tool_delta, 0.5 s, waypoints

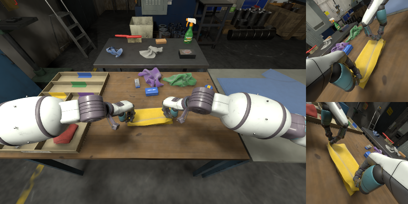R 91 549 353, 0 100 0, -61 0 79, 0, tips 21 58 149, 30 66 152, 6 66 151. L -136 551 330, 0 100 0, -52 0 -85, 0, tips 20 -57 150, 32 -68 154, 6 -62 151. Base. Head 0 50. Camera 1409, 0 77 64, 100 0 0

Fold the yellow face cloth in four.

R501498506500500500500t503514493i499488495m500499499 L501502506500500500500t505484492i497516493m500502499 B500500500 E499500
